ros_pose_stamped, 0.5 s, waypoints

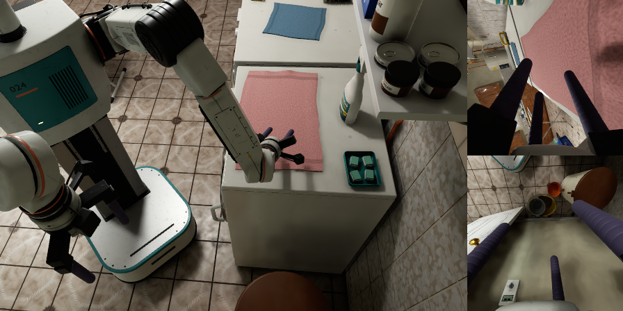R 591 -97 1212, 0 0 -100, 0 100 0, 116. L 498 493 939, -40 76 -51, 38 -37 -85, 64. Camera 951 -16 1789, -48 33 -81, 64 77 -5
right_pose: {position: {x: 0.5910, y: -0.0967, z: 1.2118}, orientation: {x: 0.000, y: -1.000, z: 0.001, w: 0.001}}
right_gripper: {position: 0.1160}
left_pose: {position: {x: 0.4985, y: 0.4933, z: 0.9394}, orientation: {x: -0.823, y: -0.280, z: 0.078, w: 0.489}}
left_gripper: {position: 0.0640}

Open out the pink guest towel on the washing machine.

right_pose: {position: {x: 0.5911, y: -0.0969, z: 1.2117}, orientation: {x: 0.000, y: -1.000, z: 0.000, w: 0.001}}
left_pose: {position: {x: 0.5149, y: 0.4759, z: 0.9099}, orientation: {x: -0.800, y: -0.263, z: 0.103, w: 0.529}}
